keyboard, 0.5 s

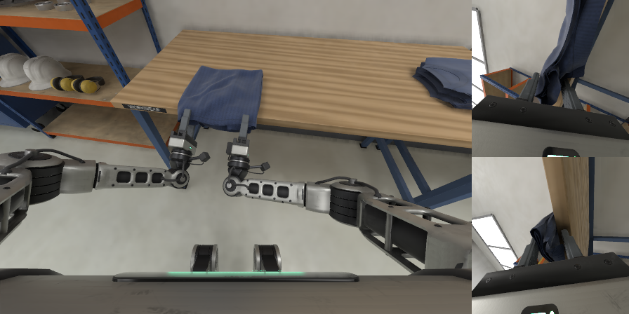R 32 361 398, 16 -43 89, 7 90 42, 44. L -153 363 428, 16 -43 89, 7 90 42, 44. Base. Head 0 54. Camera 1163, 0 81 58, 100 0 0

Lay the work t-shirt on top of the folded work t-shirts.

R> d2 r5 w6 k4 j1 x20 L> d1 r5 w5 k4 j1 x19
